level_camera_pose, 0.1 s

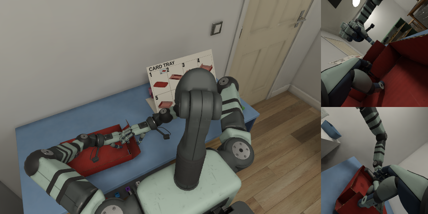R -134 806 576, -52 83 -22, -76 -56 -33, 74, tips 13 -4 105, 18 83 106, 3 83 105, -10 84 103. L -183 890 622, 46 86 21, -79 50 -34, 30, tips 14 -22 103, 17 -64 105, 3 -64 105, -11 -64 102. Base. Camera 911, 0 71 71, 100 0 0
R466702394448583478424444467074t500500500i500500500m500500500r500500500 L454722405546586521421550466030t500500500i500500500m500500500r500500500 B500500500

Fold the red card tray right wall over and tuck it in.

R466702394448583478424444467073t501502500i500501500 L453725405546587520421550465054t497525501m500499500
